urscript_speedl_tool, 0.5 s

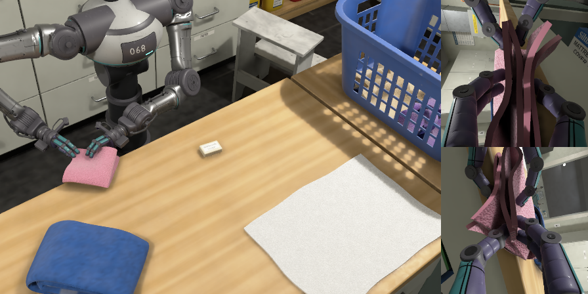R -323 1055 1003, 83 14 -54, 0 -97 -25, 1, tips 0 -8 98, 8 4 99, -8 5 98. L -277 1059 998, -61 15 -78, 9 99 12, 21, tips 0 19 96, 8 -12 97, -8 -14 97. Camera 1076, 4 71 70, 100 -5 0

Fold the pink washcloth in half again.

speedl(in_tool([0.000, 0.000, 0.000, 0.00, 0.00, 0.00]), a=5) # right
rq_move(255) # right
set_thumb([0.000, 0.000, 0.000]) # right
set_index([0.000, 0.000, 0.000]) # right
set_middle([0.000, 0.000, 0.000]) # right
speedl(in_tool([0.000, 0.008, 0.001, 0.00, 0.00, 0.00]), a=5) # left
rq_move(253) # left
set_thumb([0.000, -0.013, 0.001]) # left
set_index([0.000, 0.016, 0.000]) # left
set_middle([0.000, 0.018, -0.001]) # left
